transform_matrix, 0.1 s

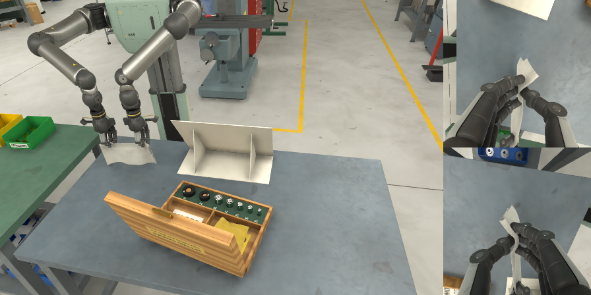R 546 -130 140, -2 0 -100, -100 -2 2, 0, tips 0 -10 144, 23 -3 145, 0 7 147, -23 0 145. L 545 24 140, -3 0 -100, 100 3 -3, 0, tips 0 13 144, 23 4 145, 0 -3 148, -23 4 145. Base. Camera 1614 489 919, -79 -8 -61, -5 100 -7
right matrix: 0.020 -1.000 -0.023 0.546 -1.000 -0.020 0.000 -0.130 -0.001 0.023 -1.000 0.140; gripper: 0.000; thumb: 0.000 -0.010 0.144; index: 0.023 -0.003 0.145; middle: 0.000 0.007 0.147; ring: -0.023 0.000 0.145
left matrix: -0.029 0.999 -0.031 0.545 1.000 0.029 -0.001 0.024 0.000 -0.031 -1.000 0.140; gripper: 0.000; thumb: 0.000 0.013 0.144; index: 0.023 0.004 0.145; middle: 0.000 -0.003 0.148; ring: -0.023 0.004 0.145
base: 0.000 0.000 0.000

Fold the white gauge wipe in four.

right matrix: 0.016 -1.000 -0.025 0.545 -1.000 -0.016 -0.001 -0.130 0.000 0.025 -1.000 0.138; thumb: 0.000 -0.002 0.141; middle: 0.000 -0.001 0.144; ring: -0.023 -0.001 0.145
left matrix: -0.019 0.999 -0.026 0.544 1.000 0.019 0.005 0.024 0.006 -0.026 -1.000 0.139; thumb: 0.000 0.006 0.141; index: 0.023 0.004 0.144; middle: 0.000 0.004 0.145; ring: -0.023 0.005 0.145
